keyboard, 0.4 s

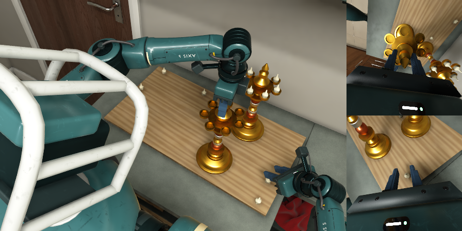R 308 848 462, -34 71 62, 88 0 47, 30. L 142 645 551, 0 100 0, 40 0 92, 37. Base. Camera 927, 0 78 63, 100 0 0

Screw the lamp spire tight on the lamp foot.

L> x28
